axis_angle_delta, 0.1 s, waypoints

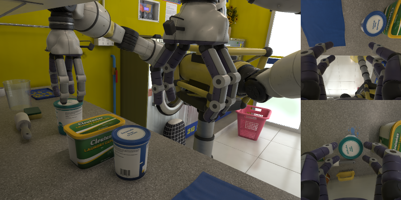R 808 118 164, 0 0 -100, -21 98 1, 93, tips 30 -60 234, 29 59 234, -29 59 234, -29 -59 234. L 521 519 227, 0 0 -100, 39 -92 0, 129, tips 30 78 235, 29 -77 235, -29 -78 235, -29 77 235. Camera 818 938 382, -39 -87 -29, -92 39 4

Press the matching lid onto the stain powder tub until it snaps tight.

right position: -0.1 -0.2 1.1; rotation: -0.83 -0.50 -0.23 0.2; gripper: 11.4; thumb: 0.0 -1.4 0.0; index: 0.0 1.5 0.0; middle: 0.0 1.4 0.0; ring: 0.0 -1.4 0.0
left position: 0.0 0.0 -0.1; gripper: 13.0; thumb: 0.0 0.0 0.0; index: 0.0 0.0 0.0; middle: 0.0 0.0 0.0; ring: 0.0 0.0 0.0
